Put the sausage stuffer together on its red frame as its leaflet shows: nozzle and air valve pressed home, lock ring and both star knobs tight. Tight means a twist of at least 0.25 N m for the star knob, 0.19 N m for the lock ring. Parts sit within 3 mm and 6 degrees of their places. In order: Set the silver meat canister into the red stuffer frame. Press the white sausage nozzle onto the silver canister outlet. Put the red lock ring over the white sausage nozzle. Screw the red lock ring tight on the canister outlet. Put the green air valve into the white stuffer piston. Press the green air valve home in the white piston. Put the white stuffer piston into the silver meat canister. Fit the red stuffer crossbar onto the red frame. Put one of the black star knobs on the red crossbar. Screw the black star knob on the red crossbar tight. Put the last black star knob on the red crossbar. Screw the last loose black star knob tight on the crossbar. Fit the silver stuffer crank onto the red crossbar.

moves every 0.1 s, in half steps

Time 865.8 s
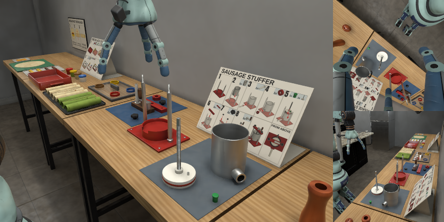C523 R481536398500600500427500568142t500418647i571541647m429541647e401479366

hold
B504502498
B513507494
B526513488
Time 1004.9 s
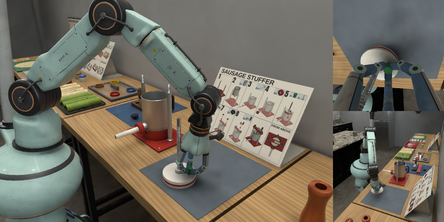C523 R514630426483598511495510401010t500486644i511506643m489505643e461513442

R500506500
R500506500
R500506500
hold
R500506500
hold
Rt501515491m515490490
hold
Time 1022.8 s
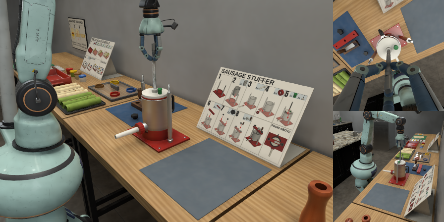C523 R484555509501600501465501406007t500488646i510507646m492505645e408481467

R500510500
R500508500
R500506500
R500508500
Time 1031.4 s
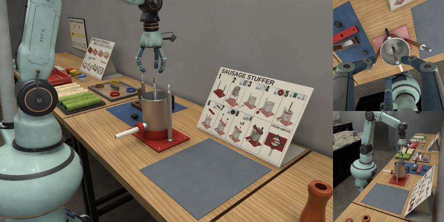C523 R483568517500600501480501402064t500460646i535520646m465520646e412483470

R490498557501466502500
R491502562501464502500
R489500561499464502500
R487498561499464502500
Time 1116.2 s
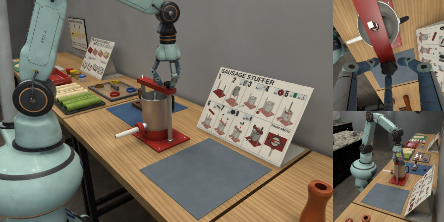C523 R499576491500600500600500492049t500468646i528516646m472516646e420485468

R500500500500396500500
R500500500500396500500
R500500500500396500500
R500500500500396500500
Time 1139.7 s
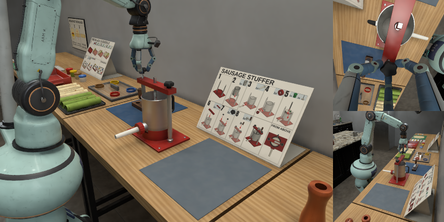C523 R471572528500600500407500463032t500478646i521513646m478512646e410483472

R500504500
R500504500
R502506501
R502506501
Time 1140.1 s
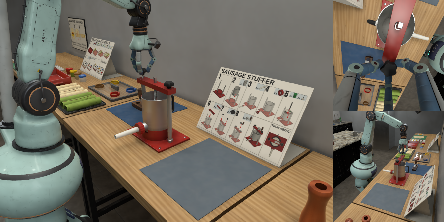C523 R471573528500600500407500463032t500478646i521513646m478512646e410483472

R500504500
R500504500
hold
R501506498
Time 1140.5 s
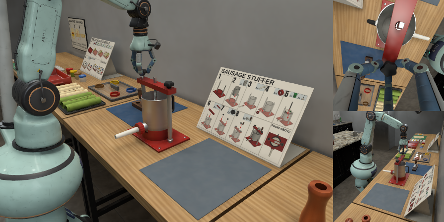C523 R471574528500600500407500463032t500478646i521513646m478512646e410483472

R501506498
R501506498
R501506498
R499504498
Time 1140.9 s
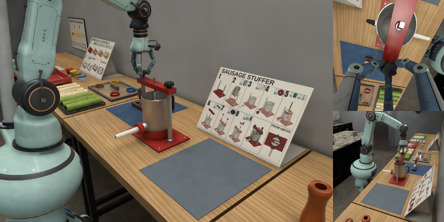C523 R471575528500600500407500463032t500478646i521513646m478512646e411483472

R500498500t499514494m519489491
hold
hold
Rt499514493i484491492m520488490
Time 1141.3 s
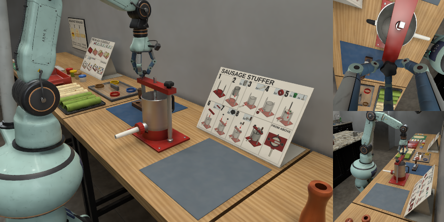C523 R471575528500600500407500463032t500478646i521513646m478512646e411483472

R501500498t499514494
hold
R499500498
hold
R499502498
R499504498t499515494i485491493
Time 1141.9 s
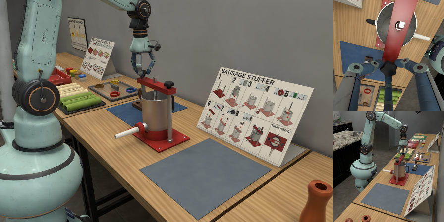C523 R471575528500600500407500463032t500477646i521513646m478512646e411483472

R499504498500504500500t499515494
R499504498500520500500t499515493
R499502498500536500500
R499500498500546500500
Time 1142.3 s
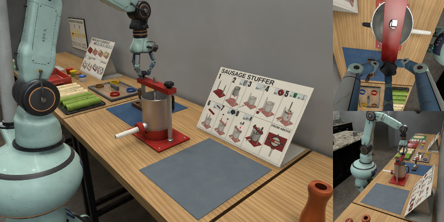C523 R471576528500600500403500476032t500477646i521512646m478512646e410483472

R499502498500558500500
R499502498500576500500t499515493
R499502498499590502500t499515493i485492493
R499504498499592502500t499515493
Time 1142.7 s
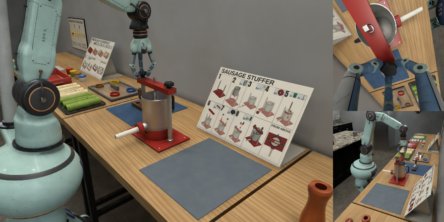C523 R471576528500600500404500529032t500477646i521512646m478513646e411483472

R499504498500594500500t499515494
R498504499500594500500t499514494
R498502499499594502500
R498502499499594502500
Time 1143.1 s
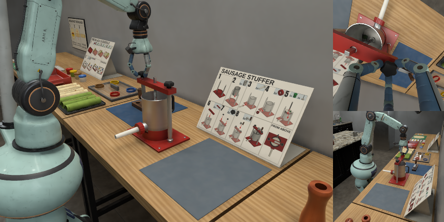C523 R471576527500600500445500584032t500478646i522512646m479513646e411483472

R498504499500594500500
R498504499500594500500t499514494m520487489
R500502500499594502500
R500502500499594502500
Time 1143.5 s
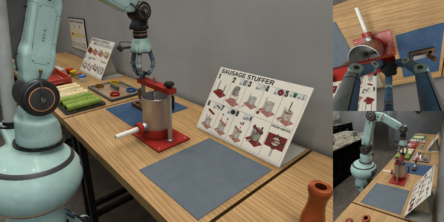C523 R471576527500600500521500598032t500478646i522512646m479513646e411483472

R500502500500594500500
R500502500500594500500
R499502502500594500500t499514494i483494493m519486489
R499504502500592500500
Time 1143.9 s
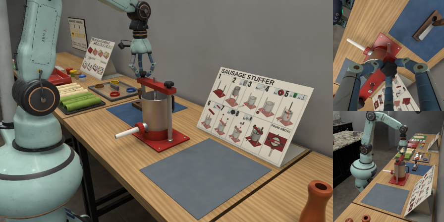C523 R470576527500600500579500561032t500478646i523512646m479513646e411483472

R502502501500592500500
R502502501500592500500
R502504501500592500500
R502502501501594498500
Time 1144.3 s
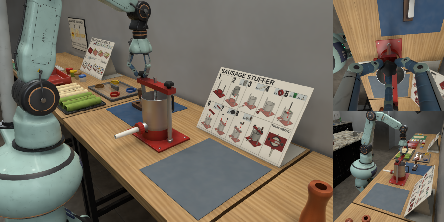C523 R470576527500600500600500497032t500477646i523512646m480512646e411483472

R502502501500594500500
R502502499500594500500
R504504499500594500500
R502502499500594500500
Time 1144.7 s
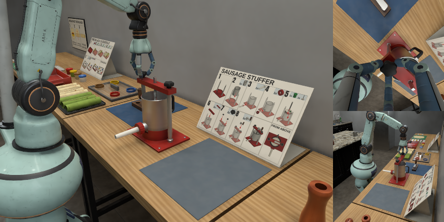C523 R470576528500600500574500433032t500477646i522512646m479512646e411483472

R502502499500592500500t499515493i483495493m518487490
R502502499498592499500t499515494m519486490
R502502499498594499500t499515493m518487490
R503504497500592500500
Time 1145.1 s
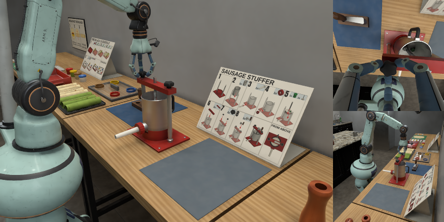C523 R470576528500600500513500401032t500477646i522512646m479511646e411483472

R503504497500592500500
R501502496498588499500t499515494i484495494m518488491
R501502496498576499500
R501502496500556500500
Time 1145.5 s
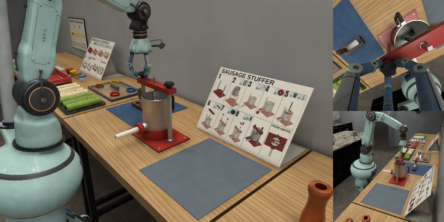C523 R470576528500600500455500411032t500477646i521512646m478511646e411483472

R501502496500534500500
R501502496500516500500
hold
Rt499516493m519489491
hold
R501500498500500500500
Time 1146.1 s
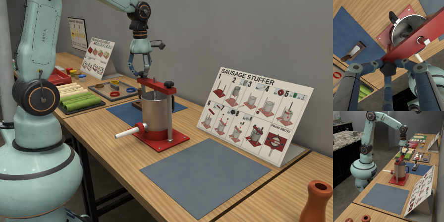C523 R470576528500600501445501417032t500477646i521512646m478511646e411483472

hold
R501500498t499515493i486494494m520489490
Rt499515493m519489490
R500500500500500500500t499515493
Rt499515494
hold
R501500498
Rt499512495i488495495m516491492
Rt500505499i495498499m506496498
Rt500499500i501500500m499500500
Rt500497500i503502500m498501500
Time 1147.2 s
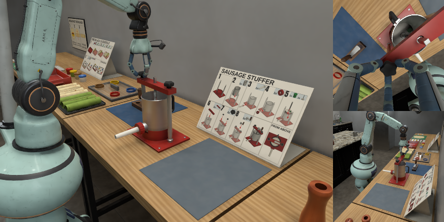C523 R470576528500600501444501417034t500476646i522513646m477512647e411483472

Rt500495500i504503500m496502500
Rt500493500i506504500m495504500
Rt500494500i504502500
hold
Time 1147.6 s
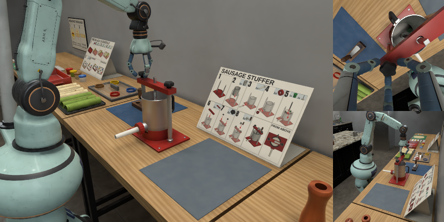C523 R471576528500600501444501417047t500469646i527516646m472515647e411483472

R500500500500498500500i501500500m499501500
R500500500498486499500
R501502498498470499500
R501502498500440500500
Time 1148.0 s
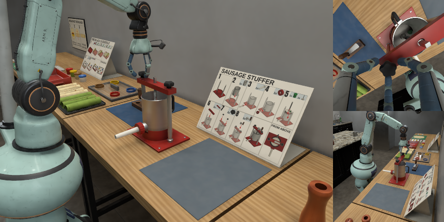C523 R471576528500600500454500411049t500468646i527516646m471516647e411483472

R501502498500412500500
R500500500500398500500
R498500499500396500500
R500498500500396500500
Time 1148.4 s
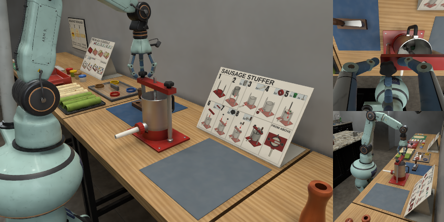C523 R470577527500600500523500403049t500468646i528516646m471516647e411483472

R500498500500394500500
R500500500500394500500
R500502500500396500500
R500500500500398500500
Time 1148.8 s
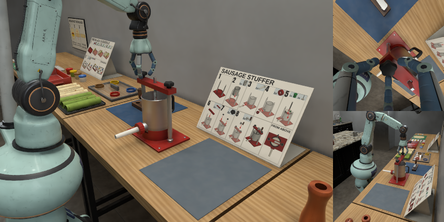C523 R470576527500600500586500448049t500468646i528516646m471516647e411483472

R500500500500396500500
R500500500500396500500
R500502500500394500500
R500500500500396500500
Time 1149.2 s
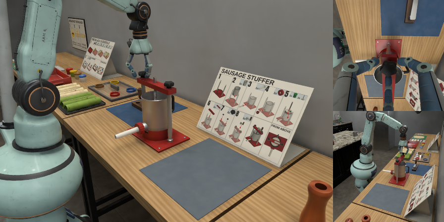C523 R470577527500600500599500514049t500468646i528516646m471516647e411483472

R500500500500396500500
R500500500500396500500
R500500500500394500500
R500500500500394500500
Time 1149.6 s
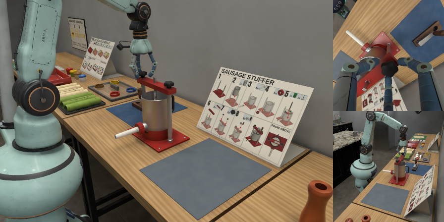C523 R470577527500600501551500586049t500468646i528516646m471516647e411483472

R500500500498396499500
R500500500498396499500
R499500502500396500500
R500500500500396500500
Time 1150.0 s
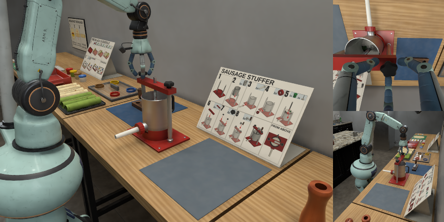C523 R470577528500600500476500597049t500468646i528516646m471516647e411483472

R500500500500394500500
R500502500500394500500
R501502502500396500500
R499500502500396500500
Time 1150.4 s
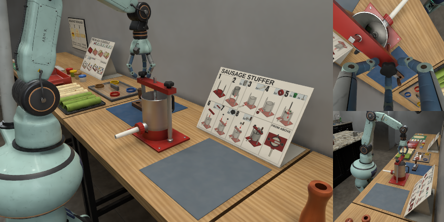C523 R471577528500600500414500551049t500468646i528516646m471516647e411483473

R500500500500394500500
R499500498500394500500
R501500498500400500500
R500498500500422500500
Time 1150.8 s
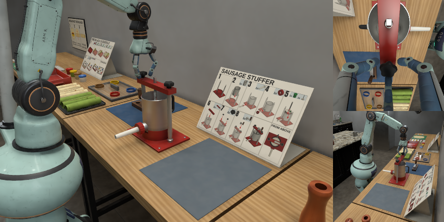C523 R470577527500600500403500476049t500468646i528516646m471516647e411483473

R499496502500452500500
R499496502500478500500
hold
hold
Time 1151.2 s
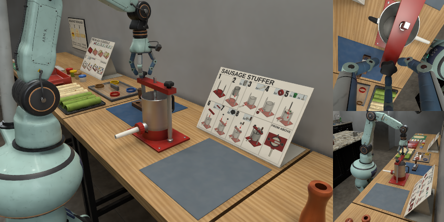C523 R470576528500600500411500455049t500468646i528516646m471516647e411483473

R500500500500500500500t500504500i497498500m504498500
Rt500501500i499499500m502499499
Rt500504499i494497499m507496498
Rt500504500i497498500m504498500
Ri497498501
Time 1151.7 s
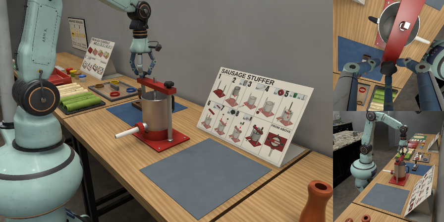C523 R470576528500600500411500455039t500471646i524514646m476513645e411483473

Rt500503501i497498501m502499501
Rt500504500i497498500m503498500
Rt500502500m503498499
Rt500506497i492495496m508495496
Rt500510495i486492493m514492493
Rt500511495i486492493
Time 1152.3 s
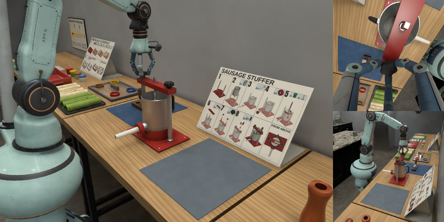C523 R470576528500600500411500455033t500475646i521512646m479512646e411483473

hold
hold
R500498500500514500500
R500498500500530500500
R500498500500556500500
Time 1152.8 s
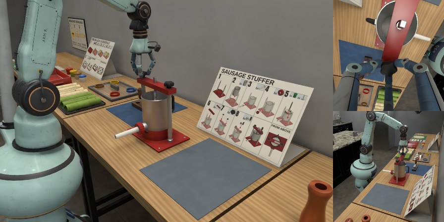C523 R470576528500600500406500465033t500475646i521511646m479513646e411483473

R500498500500580500500
R501498498500590500500
R501498498500590500500
R500498500500592500500
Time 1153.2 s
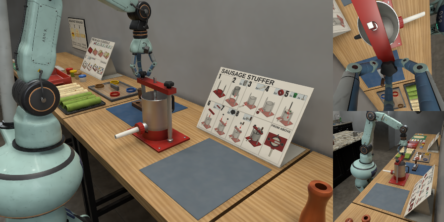C523 R470576528500600500404500527033t500475646i521511646m479513646e411483472

R499498498500592500500i487494494m512491494
R499498498500592500500
R501498498500592500500
R501498498500592500500
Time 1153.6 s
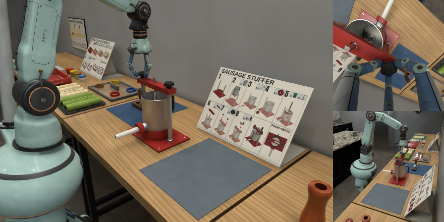C523 R470576528500600500443500582033t500475645i521512646m479513646e411483472

R501498498500592500500
R500496500500590500500
R500496500500590500500
R500498500500592500500
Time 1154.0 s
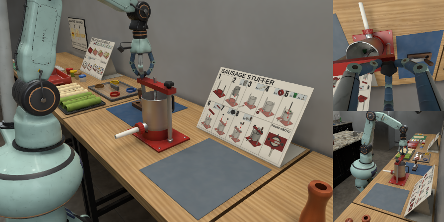C523 R470576528500600500508500600033t500475646i521512646m479513646e410483472

R500498500500592500500
R500498500500592500500
R500498500500592500500
R500498500500590500500m512490494
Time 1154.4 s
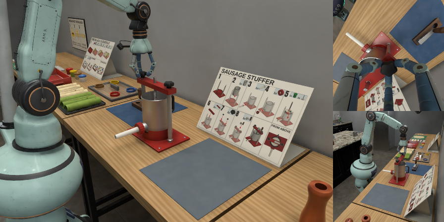C523 R470576528500600500570500571033t500475646i521512646m479513646e411483472

R502498499500590500500
R502498499500592500500
R502498499500592500500
R501498498500592500500
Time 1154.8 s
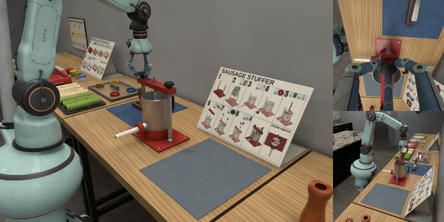C523 R471576528500600500599500511033t500475646i521511646m479512646e411483473

R501498498500592500500
R500498500500592500500
R500498500500592500500
R501498498501594498500
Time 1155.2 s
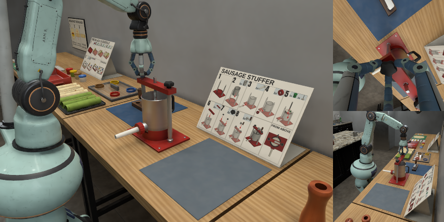C523 R470576528500600500584500446033t500475646i521511646m479512646e411483473

R501498498501594498500
R501498498500592500500
R501498498500590500500
R500498500500590500500
